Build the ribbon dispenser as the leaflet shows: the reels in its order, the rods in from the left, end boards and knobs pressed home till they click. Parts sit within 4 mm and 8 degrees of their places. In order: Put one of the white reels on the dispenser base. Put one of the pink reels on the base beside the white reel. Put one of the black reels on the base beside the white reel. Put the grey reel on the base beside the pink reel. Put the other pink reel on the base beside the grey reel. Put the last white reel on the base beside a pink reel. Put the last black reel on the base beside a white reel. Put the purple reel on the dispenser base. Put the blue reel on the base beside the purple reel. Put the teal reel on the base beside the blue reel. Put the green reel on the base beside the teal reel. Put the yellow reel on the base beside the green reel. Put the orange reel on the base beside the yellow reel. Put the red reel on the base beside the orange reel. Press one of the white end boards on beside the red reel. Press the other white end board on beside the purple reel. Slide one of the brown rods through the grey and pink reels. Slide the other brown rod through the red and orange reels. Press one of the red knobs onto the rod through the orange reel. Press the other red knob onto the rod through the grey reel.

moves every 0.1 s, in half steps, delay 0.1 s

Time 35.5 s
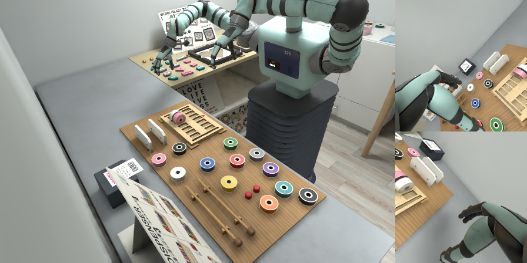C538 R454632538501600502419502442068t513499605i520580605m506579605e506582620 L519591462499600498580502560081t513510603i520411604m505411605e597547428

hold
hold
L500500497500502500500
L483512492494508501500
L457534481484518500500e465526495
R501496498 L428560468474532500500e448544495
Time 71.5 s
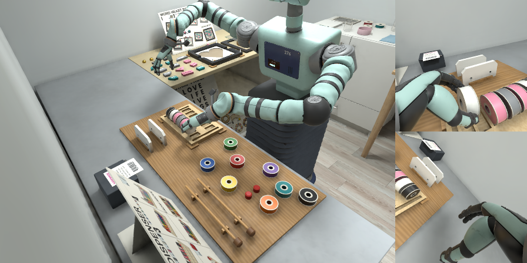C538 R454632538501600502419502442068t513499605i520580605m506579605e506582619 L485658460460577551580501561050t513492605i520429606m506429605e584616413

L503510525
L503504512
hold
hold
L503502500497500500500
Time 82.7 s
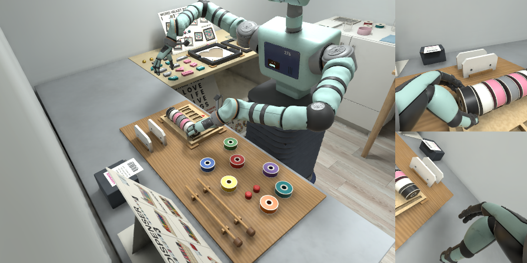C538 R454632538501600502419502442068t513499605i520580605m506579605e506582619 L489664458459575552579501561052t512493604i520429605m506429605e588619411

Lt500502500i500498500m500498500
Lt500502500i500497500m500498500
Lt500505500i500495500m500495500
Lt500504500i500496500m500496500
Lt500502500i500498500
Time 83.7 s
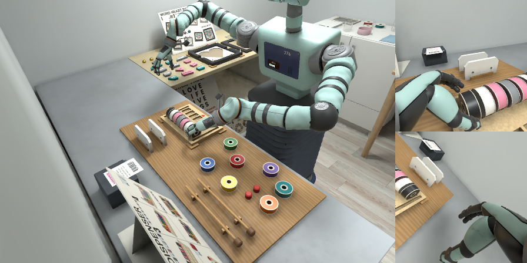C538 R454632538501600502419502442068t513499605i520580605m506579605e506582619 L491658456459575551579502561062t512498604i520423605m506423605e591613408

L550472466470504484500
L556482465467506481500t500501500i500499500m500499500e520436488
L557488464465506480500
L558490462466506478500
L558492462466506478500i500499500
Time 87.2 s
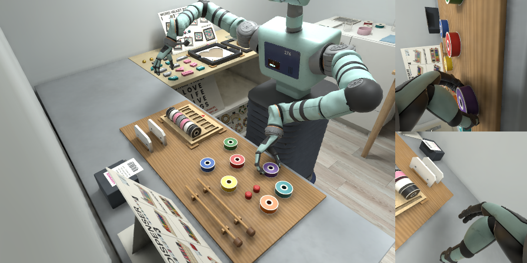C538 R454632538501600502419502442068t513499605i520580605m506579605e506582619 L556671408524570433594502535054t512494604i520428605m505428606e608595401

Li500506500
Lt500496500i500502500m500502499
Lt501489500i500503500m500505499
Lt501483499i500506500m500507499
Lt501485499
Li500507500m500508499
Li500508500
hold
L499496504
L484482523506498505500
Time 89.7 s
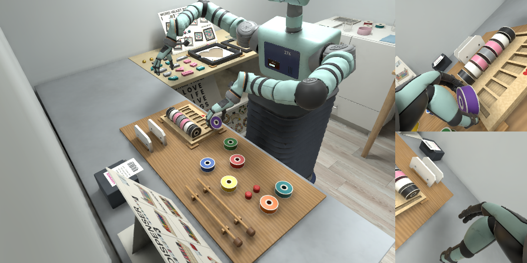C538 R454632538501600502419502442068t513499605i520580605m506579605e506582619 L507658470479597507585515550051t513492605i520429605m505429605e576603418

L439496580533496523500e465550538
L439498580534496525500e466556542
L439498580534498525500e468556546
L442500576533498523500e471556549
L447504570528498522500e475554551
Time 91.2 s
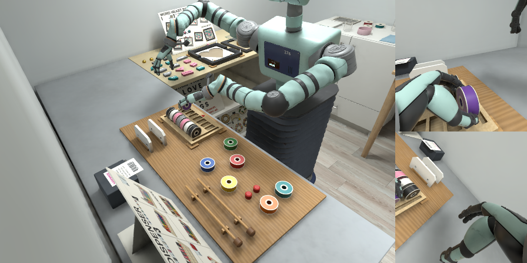C538 R454632538501600502419502442068t513499605i520580605m506579605e506582619 L479662507451574547579515559051t513492605i520429605m505429605e563624440

L502504501503502502500
L503506500506500505500
L505508497511500509500t500489499i499505500m500505499
L507506495509500507500t500496500i500502500m500502500
L507504495506500505500t500501500i500499500m500499500
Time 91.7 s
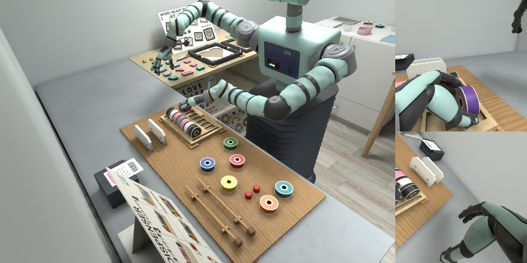C538 R454632538501600502419502442068t513499605i520580605m506579605e506582619 L479664507448568551579515560051t512493605i520429605m505429605e565629439

Lt500501500i500499500m500499500e508518499
Lt500502500i500498500m500498500
Lt500502500i500497500m500497500
Lt500503500i500496500m500496500
Li500497500m500497500
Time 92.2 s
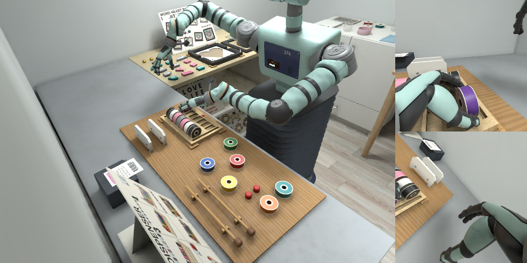C538 R454632538501600502419502442068t513499605i520580605m506579605e506582619 L479664506447567552579515560058t512496605i520425605m505425605e566631438

hold
L504494498
L508476493
L513458487
L515454471492500497500e501458470
L517462452483502489500e501440463
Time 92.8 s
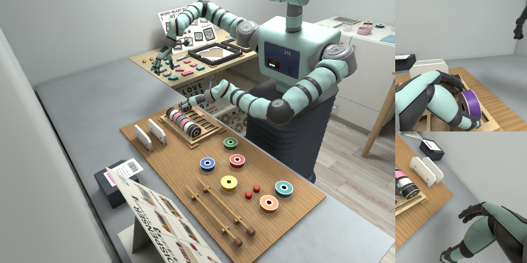C538 R454632538501600502419502442068t513499605i520580605m506579605e506582619 L481658503448569551579515560061t512497605i520424605m505424605e567626434

L519474441475502483500e503436464
L517480437469502481500t500501500m500499500e502434471
L515486436468502480500e503434477
L515488436466502478500t500502500i500499500
L515490436466502478500
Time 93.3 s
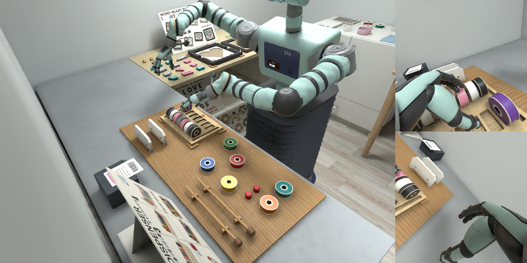C538 R454632538501600502419502442068t513499605i520580605m506579605e506582619 L485654485463588530583517554062t512498605i520423605m505423605e568609426

L517490437467502477500i500498500m500499500
L515492436467502477500t500501500i500499500
L515494436466502478500t500501500i500499500m500498500
L515496436468502480500i500499500
L516496438468502480500t500501500
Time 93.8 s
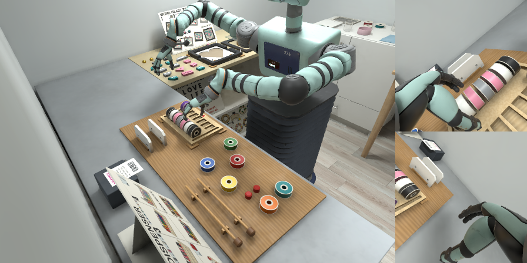C538 R454632538501600502419502442068t513499605i520580605m506579605e506582619 L489654466482598501587515547066t512500605i520422605m505421605e570598424

L514498437466502478500i500499500e498470506
L514498437466502478500
L515500436466502478500
L515502436468502480500
L514504437468500480500
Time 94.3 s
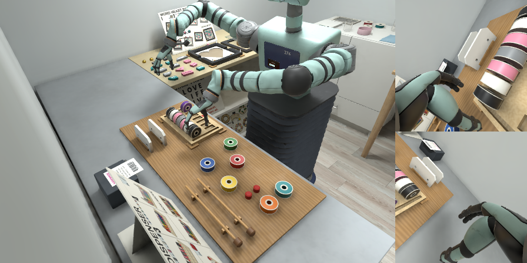C538 R454632538501600502419502442068t513499605i520580605m506579605e506582619 L493655450500596474590511541067t512501605i520421605m505421605e570592424

L514504437466500478500
L513504439466502478500
L513506439468502480500
L514510437467502481500
L516514438468502482500
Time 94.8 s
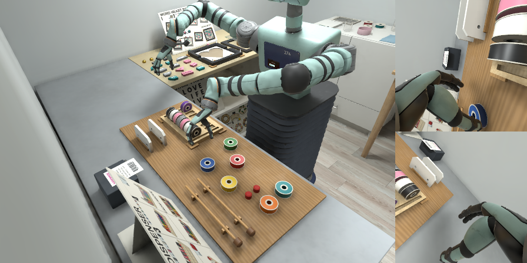C538 R454632538501600502419502442068t513499605i520580605m506579605e506582619 L497656431517582446593505537067t512501605i520421605m505421605e569593426

L515518446476502486500
L512520459485500490500
L507512478494500495500
L505502494
hold
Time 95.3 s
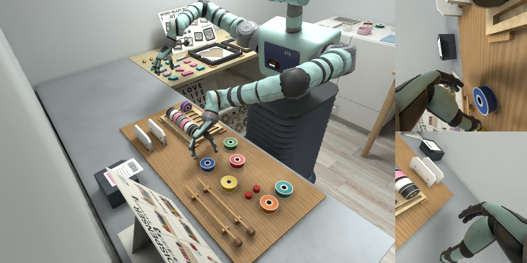C538 R454632538501600502419502442068t513499605i520580605m506579605e506582619 L499661420524570433593501536067t512501605i520421605m505421605e569596425

L504496501499500502500
L503498500
hold
L503500500
L504516495e496510505
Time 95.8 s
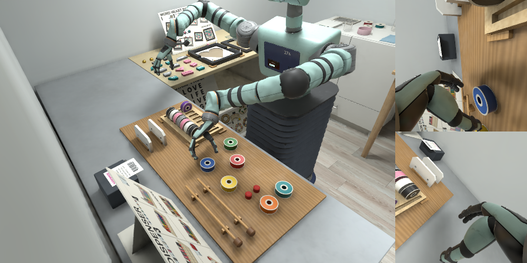C538 R454632538501600502419502442068t513499605i520580605m506579605e506582619 L499661420524570433593502536067t512501605i520421605m505421605e569596425

L506534489e495520503
L506536489
L505528491t500498500i500502500m500502500
L505518494t500497500i500501500
L505512497t500492501i500504501m500504500
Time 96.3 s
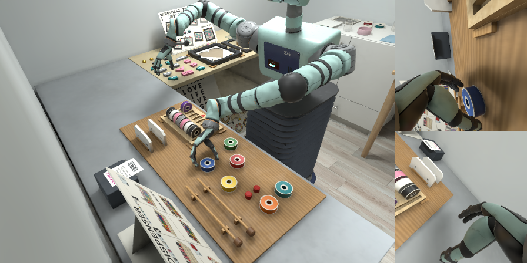C538 R454632538501600502419502442068t513499605i520580605m506579605e506582619 L500669417524570433593502536066t512500605i520422605m505422605e568601425

L504506498t500496500i500504500m500504500
L503504500t500492500i500509500m500505500
Lt500493499i500509499m500505500
Lt500498500i500504500m500505500
Li500499500m500501500
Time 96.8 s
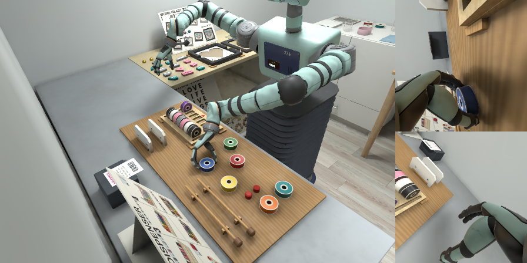C538 R454632538501600502419502442068t513499605i520580605m506579605e506582619 L500671417524570433593502536052t513493605i520428605m505427605e568602425

Lt500494500i500502500m500503500
L504494501t501487499i500504500m500504499
L503468510508500503500t501486499i500506500m500506499
L500440523515500510500t501486499i500507500m500508499
L497434539523498516500i500508500
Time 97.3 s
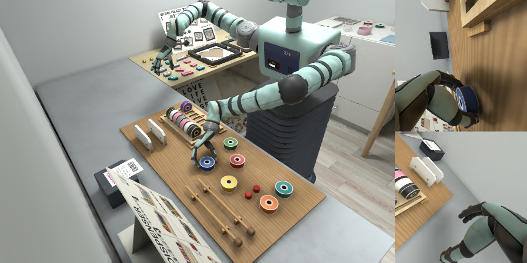C538 R454632538501600502419502442068t513499605i520580605m506579605e506582619 L500667419522573436593503536051t513491605i520428605m505428605e570597424

L496444550529496518500
L494452559532496520500m500508499
L493460563534498522500e508478496
L495468565534498522500
L495472567532496520500
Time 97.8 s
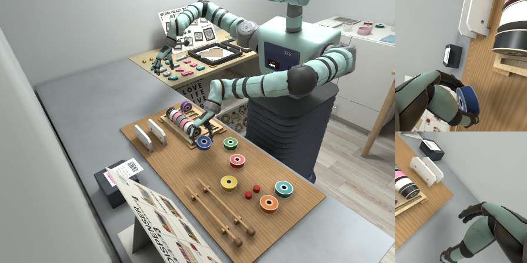C538 R454632538501600502419502442068t513499605i520580605m506579605e506581619 L497654435508591459591510539050t513492605i520429606m505428605e573590421

L494478569532496520500
L494480569534498522500
L494484569534498522500
L492486571532498520500
L491490572532498520500
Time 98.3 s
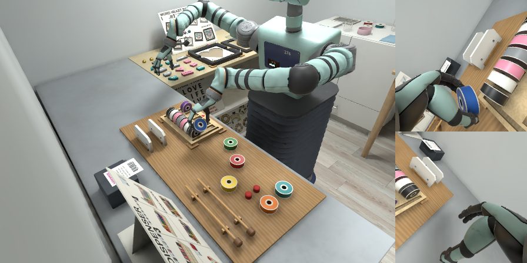C538 R454632538501600502419502442068t513499605i520580605m506579605e506582619 L494650455490599489588514546050t513492605i520429606m505429605e573592421

L491494572533498523500
L491496569533496523500
L491500569534498522500
L491504569534498522500e488540511
L490510571533498523500
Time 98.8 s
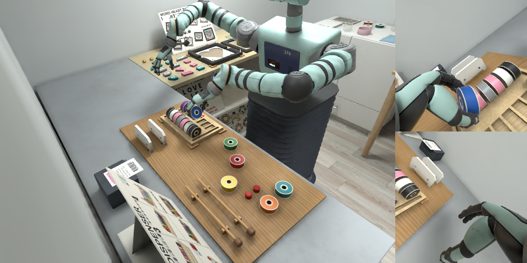C538 R454632538501600502419502442068t513499605i520580605m506579605e506582619 L490649476470594519583516553050t513492605i520429606m505429605e570601424

L489514568531498522500
L488518567532498520500
L487526561528498520500
L486534556523498516500e488564531
L488534541513498510500e489546530
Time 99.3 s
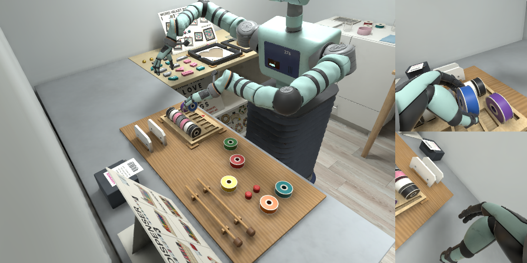C538 R454632538501600502419502442068t513499605i520580605m506579605e506582619 L485655495454578542579515559050t513492605i520429606m505429605e567618430

L490528525e491530524
L497514510502500501500e494514513
L503504502e499504504
hold
hold
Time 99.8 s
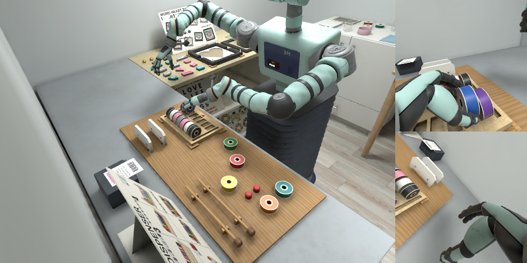C538 R454632538501600502419502442068t513499605i520580605m506579605e506582619 L483660500451575545578515560050t513492605i520429606m505429605e566622433

L503502500494500498500
L502506501491502495500
L499504504
L501504506500500500500
L504506501506500505500
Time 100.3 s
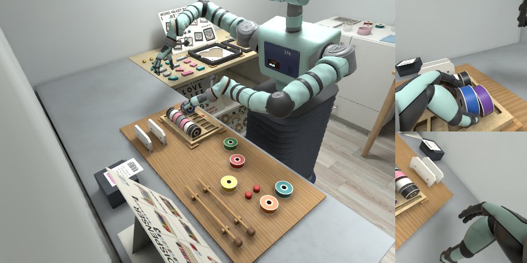C538 R454632538501600502419502442068t513499605i520580605m506579605e506582619 L483662501453577542579516559050t513492605i520429606m505429605e565622435

L507508495511500506500t500489499i499505500m500505499
L505506494511500506500t500496500i500502500m500502500
L505502497506500505500t500501500i500499500m500499500
L504498498t500501500i500499500m500499500
L504498498502500501500t500502500i500498500m500498500
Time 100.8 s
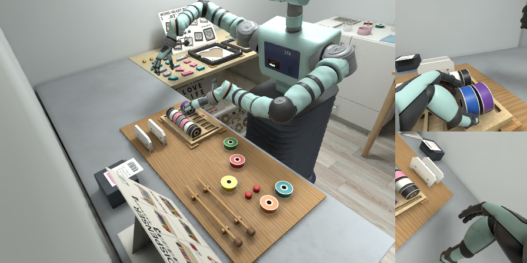C538 R454632538501600502419502442068t513499605i520580605m506579605e506582619 L483664500450572548579515560053t513494605i520428606m505427605e567626433

Lt500502500i500497500m500497500
Lt500504500i500496500m500496500
Li500497500m500497500
Lm500499500
L503494500
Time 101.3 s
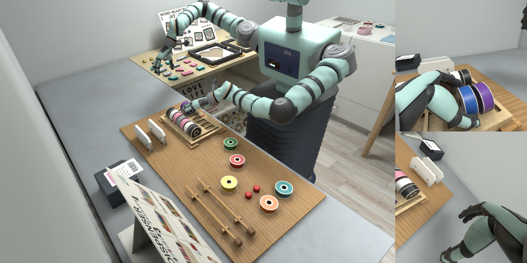C538 R454632538501600502419502442068t513499605i520580605m506579605e506582619 L483664500450572548579515560061t513497605i520424606m505423605e568626433

L507476495
L514458486e502472481
L530456465496500499500e515464461
L546464442492500497500e534462445
L556476427489500491500e543458440
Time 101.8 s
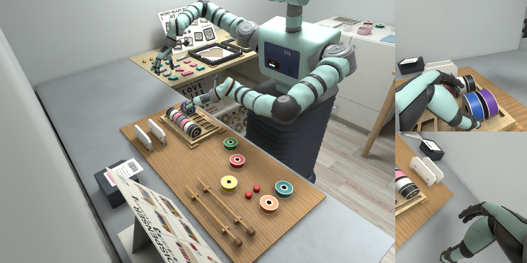C538 R454632538501600502419502442068t513499605i520580605m506579605e506582619 L488657495450573546579516560061t513498605i520424606m505424605e572619425

L559482419482502488500i500499500m500499500e546448442
L557488418474504482500e543440450
L556490420469502478500t500501500e541434458
L555490421466502478500e540436465
L558490421466504478500t500501500i500499500m500499500e541438471
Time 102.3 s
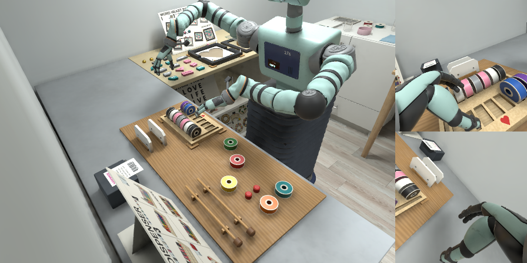C538 R454632538501600502419502442068t513499605i520580605m506579605e506582619 L504654470464589527582517554063t513498605i520423606m506423605e584604412

L558492421467502477500t500501500e544444474
L559494419467502477500t500501500i500498500m500499500e541450481
L558496421467502477500t500501500m500499500e542454482
L556500420466502475500t500501500m500499500e540464485
L556498420465502477500t500501500m500499500e540466488
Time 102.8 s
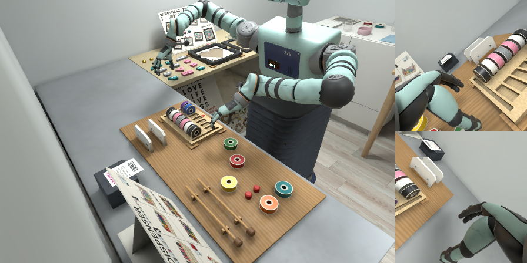C538 R454632538501600502419502442068t513499605i520580605m506579605e506582619 L519653450481598502586516548065t513500605i520421606m506422605e596591405

L558500421466502478500t500501500i500499500m500499500
L556500420467502477500m500499500
L557504418466502475500
L557504418465502477500
L557504418466502478500
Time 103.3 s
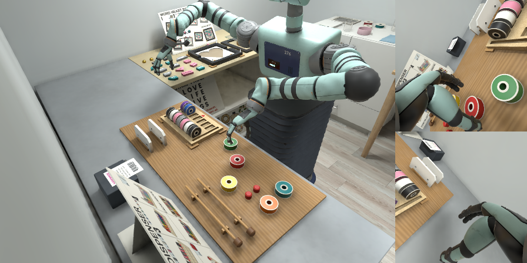C538 R454632538501600502419502442068t513499605i520580605m506579605e506582619 L534654427501596471590512542068t513501605i520420606m506421605e608586402

L556506420466502478500
L558508421466502478500e531496496
L558510421467502477500
L556510420469502478500
L554512423474502482500
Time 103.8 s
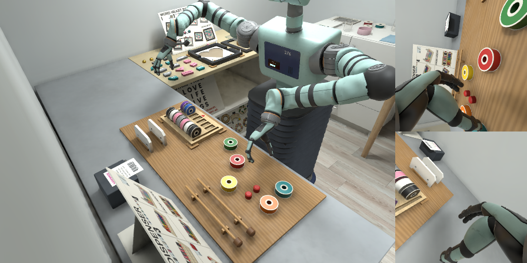C538 R454632538501600502419502442068t513499605i520580605m506579605e506582619 L550657404518581444593505537068t513501605i520420606m506421605e620586400

L550512430480500487500
L542516444486500492500
L531516461492500497500
L518510481
hold
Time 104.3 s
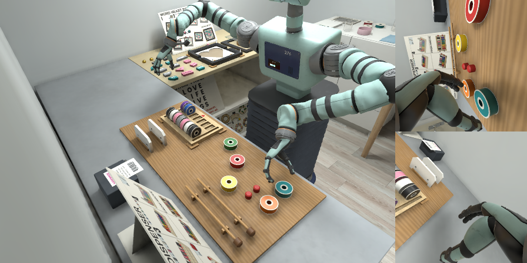C538 R455632538501600502419502442068t513499605i520580605m506579605e506582619 L561661388524571433593502536068t513501605i520420606m506421605e629588400

hold
hold
hold
hold
L499496502
hold
